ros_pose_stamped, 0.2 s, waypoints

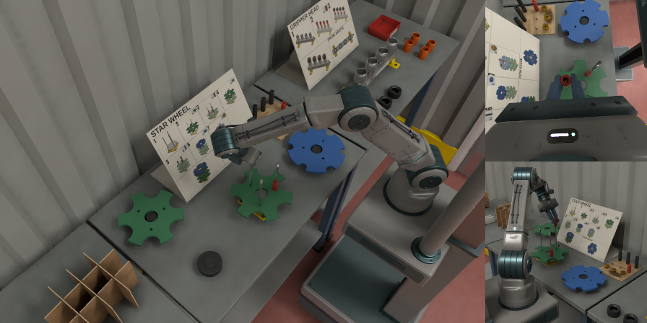R 507 290 230, 3 -59 -81, -100 -5 0, 19. Base. Camera -12 969 1308, 38 -47 -80, -76 -65 1
pose: {position: {x: 0.5072, y: 0.2897, z: 0.2303}, orientation: {x: 0.687, y: -0.656, z: 0.227, w: 0.213}}
gripper: {position: 0.0189}
base: {forward: 0.0000, left: 0.0000, turn_left: 0.000}

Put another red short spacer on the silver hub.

pose: {position: {x: 0.5071, y: 0.2892, z: 0.1755}, orientation: {x: 0.687, y: -0.656, z: 0.227, w: 0.213}}
gripper: {position: 0.0000}
base: {forward: 0.0001, left: 0.0000, turn_left: 0.000}
